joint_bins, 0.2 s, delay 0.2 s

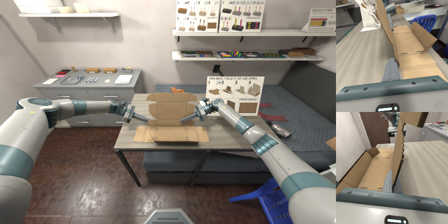R joints 51 31 -51 66 -65 74 -68, 676 -96 56, -10 88 -46, 98 0 -21, 3. L joints 82 36 -121 66 -3 52 -113, 691 144 36, 0 -87 -50, -100 0 0, 0. Torso joints 749. Base. Head 0 43. Camera 140 0 639, 73 0 -68, 0 -100 0

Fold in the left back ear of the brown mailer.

128 128 128 128 128 128 128 1 131 135 127 150 124 113 131 0 128 128 128 128 128 128
